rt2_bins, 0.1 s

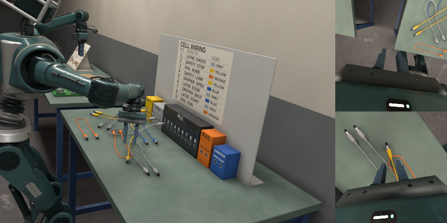R 368 -345 70, -16 -29 -94, -87 50 -1, 28. L 328 360 314, 0 0 -100, 0 -100 0, 28. Base. Camera -97 -1420 572, 48 83 -29, 88 -47 11

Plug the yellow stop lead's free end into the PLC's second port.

0 125 122 122 128 128 133 189 128 128 128 128 128 128 190 128 128 128
